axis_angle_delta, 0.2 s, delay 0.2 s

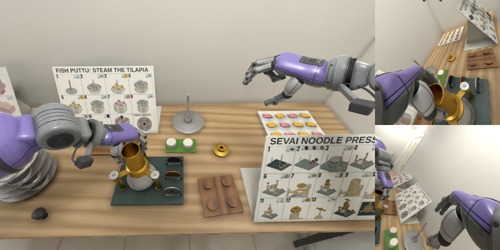R 449 -183 361, 32 38 -87, 56 66 50, 60, tips 15 10 124, 24 85 125, 7 85 125, -10 40 66. L 373 167 183, -1 1 -100, -70 71 1, 50, tips 15 -13 124, 24 -78 125, 6 -79 125, -10 -40 60. Base. Head 0 48. Camera 98 0 621, 67 0 -74, 0 -100 0

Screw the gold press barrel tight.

right position: 0.0 0.0 0.1; rotation: -0.40 -0.91 0.07 0.1; gripper: 5.9; index: 0.0 0.0 0.0; ring: 0.0 0.0 0.0
left position: 0.1 0.1 0.0; rotation: -0.01 0.00 -1.00 43.3; gripper: 3.6; thumb: 0.1 -2.8 -0.6; index: -0.2 1.5 -0.3; middle: 0.0 1.5 -0.4; ring: 0.0 -0.1 -0.4
head: 0.0 -0.1
